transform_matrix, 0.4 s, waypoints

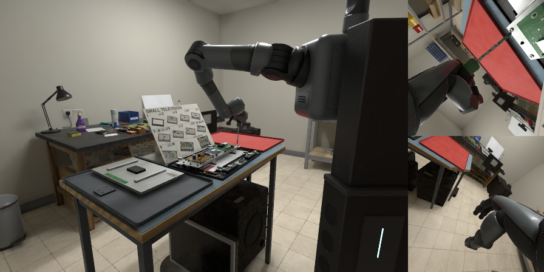R 469 -516 184, 0 0 -100, 84 54 0, 63, tips 16 7 123, 27 86 125, 6 86 125, -16 86 121. L 618 292 181, 90 38 -20, -28 88 38, 0, tips 23 -35 94, 25 -41 68, 6 -39 66, -13 -39 60. Base. Camera -683 453 370, 98 1 -22, 1 -100 -1
right matrix: -0.545 0.839 0.001 0.469 0.839 0.545 0.001 -0.516 0.000 0.001 -1.000 0.184; gripper: 0.063; thumb: 0.016 0.007 0.123; index: 0.027 0.086 0.125; middle: 0.006 0.086 0.125; ring: -0.016 0.086 0.121
left matrix: -0.321 -0.282 0.904 0.618 0.285 0.882 0.376 0.292 -0.903 0.378 -0.203 0.181; gripper: 0.000; thumb: 0.023 -0.035 0.094; index: 0.025 -0.041 0.068; middle: 0.006 -0.039 0.066; ring: -0.013 -0.039 0.060
base: 0.000 0.000 0.000

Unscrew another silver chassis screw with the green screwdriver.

right matrix: -0.545 0.839 0.001 0.470 0.839 0.545 0.000 -0.516 0.000 0.001 -1.000 0.183; gripper: 0.062; thumb: 0.017 0.008 0.123; index: 0.027 0.085 0.125; middle: 0.006 0.087 0.125
left matrix: -0.169 0.136 0.976 0.620 0.395 0.917 -0.060 0.262 -0.903 0.376 -0.208 0.179; thumb: 0.023 -0.036 0.094; index: 0.024 -0.041 0.066; middle: 0.006 -0.041 0.060; ring: -0.013 -0.041 0.058
